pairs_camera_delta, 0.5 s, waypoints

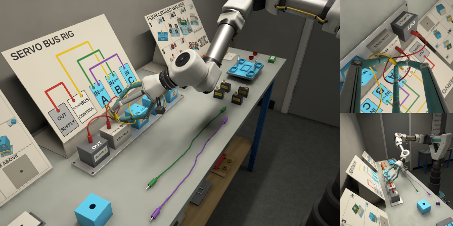R -177 -7 882, -80 41 44, -59 -70 -41, 20, tips 0 -36 200, 6 4 195, -6 3 195. Base. Camera 610, -1 -82 -57

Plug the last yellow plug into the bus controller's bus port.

position x=+1 y=+4 z=+3 rotation rx=+0.0 ry=+0.0 rz=-0.1 grip=-17 thumb thumb_x=+0 thumb_y=+15 thumb_z=+0 index index_x=-8 index_y=-3 index_z=-3 middle middle_x=+8 middle_y=-2 middle_z=-3 | base forward=+0 left=+0 turn_left=+0.0
